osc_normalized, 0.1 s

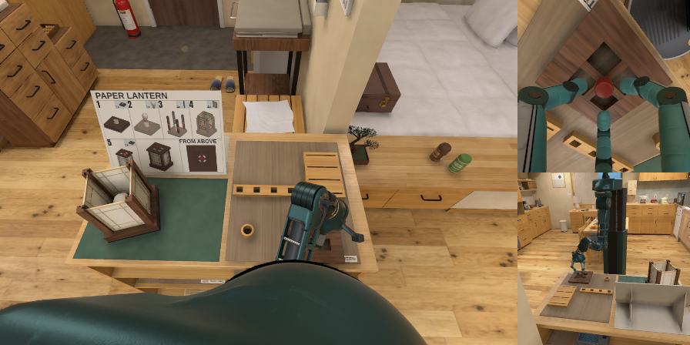R 419 -28 70, 0 0 -100, -60 80 0, 48, tips 0 -32 153, 28 16 152, -28 16 152. Base. Camera 96 28 786, 52 22 -83, 39 -92 0

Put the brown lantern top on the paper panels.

[0.001, 0.001, -0.046, 0.000, 0.000, 0.000, 0.35, 0.000, 0.000, 0.000, 0.000, 0.000, 0.000, 0.000, 0.000, 0.000, 0.000, 0.000, 0.000]
